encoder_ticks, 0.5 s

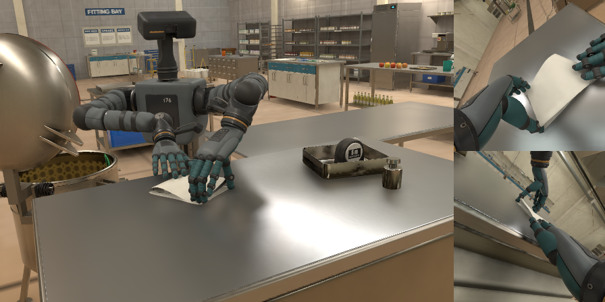R joints 88 -3 -93 93 -151 67 -101, 466 212 1128, 35 21 -91, 77 48 41, 30, tips 55 104 74, 27 144 97, 5 154 101, -18 145 98, -40 123 86. L joints -65 136 54 41 138 -60 -43, 601 368 1185, 5 4 -100, -89 46 -3, 86, tips 15 4 125, 22 -98 125, 4 -97 125, -13 -98 122, -28 -98 106. Torso joints 846. Camera 1368 670 1509, -91 -32 -28, -32 95 -4
3054,2011,992,3107,326,2806,902,30,55,104,74,27,144,97,5,154,101,-18,145,98,-40,123,86,1310,3591,2659,2512,3615,1369,1558,86,15,4,125,22,-98,125,4,-97,125,-13,-98,122,-28,-98,106,846

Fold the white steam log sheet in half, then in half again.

3056,1994,993,3100,325,2835,917,30,56,104,74,27,144,97,4,153,102,-17,145,98,-40,123,86,1308,3583,2670,2526,3618,1387,1537,92,17,8,124,22,-99,125,4,-100,125,-13,-100,122,-28,-99,105,846
